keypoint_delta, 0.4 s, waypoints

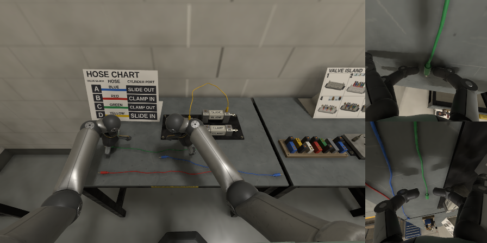R 58 676 428, 37 92 14, -3 -14 99, 25, tips 0 -22 129, 23 101 131, 0 21 131, -23 102 129. L -391 717 445, -38 92 8, 1 9 -100, 25, tips 0 22 129, 23 -103 129, 0 -21 130, -23 -102 129. Base. Camera 720, 0 75 66, 100 0 0

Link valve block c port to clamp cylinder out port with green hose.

R500500500500500495500499504t500500500i500503497m500500500r500500500 L500500500500499508500501492t500496500i500499499m500504500r500501501 B500500500
